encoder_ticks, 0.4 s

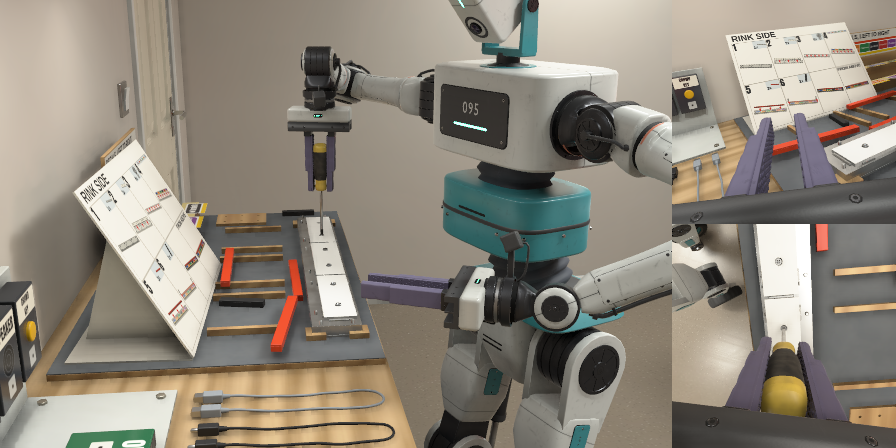R joints 92 80 -73 134 -76 104 0, 301 -315 151, 0 0 -100, 83 -56 0, 29. L joints -1 82 -35 119 -135 -27 17, 465 213 130, 69 -72 0, -72 -69 0, 24. Torso joints 401. Base. Camera 972 1128 531, -42 -86 -28, -90 44 -1
3098,2962,1221,3574,1184,3227,2042,29,2036,2982,1652,3402,512,1739,2236,24,401,0,0,2048

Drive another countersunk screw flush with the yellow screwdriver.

3082,2968,1231,3569,1178,3225,2598,19,2036,2982,1653,3403,512,1740,2236,24,401,0,0,2048
